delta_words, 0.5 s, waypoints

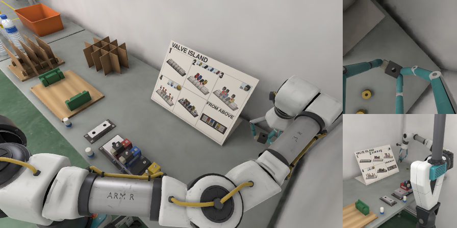R 388 610 423, 20 96 19, 89 -10 -45, 29, tips 0 -49 200, 7 3 200, -6 3 200. Base. Camera 696, 2 75 66, 100 -2 0

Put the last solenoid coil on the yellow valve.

R left 181 up 48 near 68 ccw 25 close 15t500513499i494491497m505491497 B500500500
